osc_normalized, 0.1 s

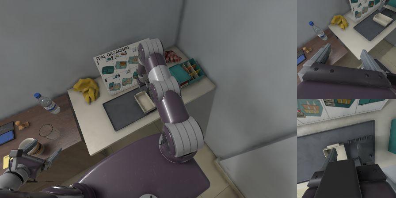R 538 -317 99, 17 -14 -98, -2 -99 14, 65. L 335 274 302, 65 -42 -63, -69 -67 -27, 94. Base. Head -30 59. Camera 2 -31 932, 44 -26 -86, -50 -87 0

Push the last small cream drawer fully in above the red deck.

[0.017, 0.035, -0.023, 0.017, 0.048, -0.004, -0.38, 0.000, -0.005, 0.001, 0.000, 0.000, 0.000, -1.00, 0.000, 0.000, 0.000, 0.000, 0.000]
